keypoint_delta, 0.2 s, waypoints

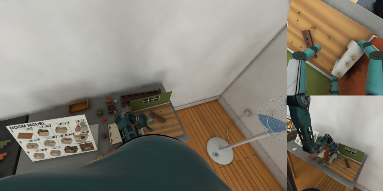R 7 823 297, 25 97 8, -93 26 -27, 118, tips 0 -52 156, 65 38 152, -65 37 153. Base. Camera 921, 0 83 55, 100 0 0

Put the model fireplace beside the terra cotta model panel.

R500500500486504496515497504t500496501i469482502m531482502 B500500500
